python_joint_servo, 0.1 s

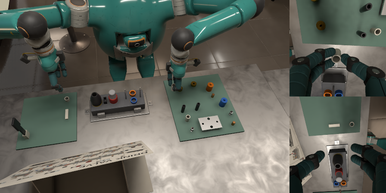R joints 118 87 -57 106 113 -112 -127, 446 -292 206, 0 1 -100, -100 1 0, 48, tips 0 -33 146, 12 32 146, -12 32 147. L joints 136 66 -90 111 -67 85 71, 456 125 111, 0 0 -100, 100 1 0, 8, tips 0 13 145, 12 -12 146, -12 -13 147. Torso joints 381. Base. Camera 979 -81 821, -56 9 -82, 16 99 1
right.servo_j([2.053, 1.520, -0.987, 1.842, 1.977, -1.946, -2.213])
right.gripper.move(0.048)
right.move_thumb(0.000, -0.033, 0.146)
right.move_index(0.012, 0.032, 0.146)
right.move_middle(-0.012, 0.032, 0.147)
left.servo_j([2.371, 1.159, -1.573, 1.938, -1.172, 1.475, 1.247])
left.gripper.move(0.008)
left.move_thumb(0.000, 0.013, 0.145)
left.move_index(0.012, -0.012, 0.146)
left.move_middle(-0.012, -0.013, 0.147)
torso.move(0.381)
base.move(0.000, 0.000, 0.000)

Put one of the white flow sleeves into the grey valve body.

right.servo_j([2.057, 1.520, -0.985, 1.841, 1.979, -1.950, -2.212])
right.move_index(0.012, 0.031, 0.146)
left.servo_j([2.406, 1.091, -1.554, 1.900, -1.139, 1.494, 1.289])
left.gripper.move(0.000)
left.move_thumb(0.000, 0.008, 0.143)
left.move_index(0.012, -0.008, 0.145)
left.move_middle(-0.012, -0.007, 0.145)
torso.move(0.379)
